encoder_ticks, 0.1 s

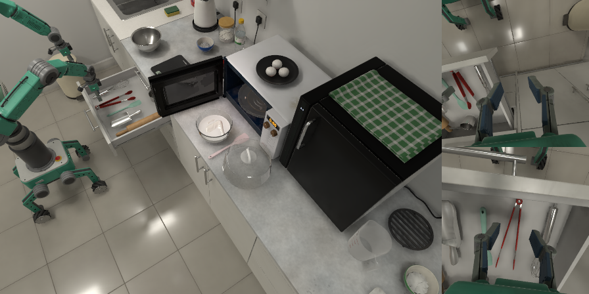R joints 116 -16 28 75 -27 -44 53, 532 4 104, 0 0 -100, 11 99 0, 56. L joints 144 0 2 112 -2 -26 3, 491 278 208, 11 -1 -99, 0 100 -1, 48. Torso joints 180. Base. Camera 483 -1526 1531, 30 45 -84, 84 -54 0
3370,1865,2369,2905,1743,1544,2649,56,3690,2049,2068,3322,2023,1751,2085,48,180,0,0,2048

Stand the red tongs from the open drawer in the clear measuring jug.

3279,1868,2363,2823,1693,1538,2640,56,3690,2048,2068,3322,2023,1750,2085,48,180,0,0,2048
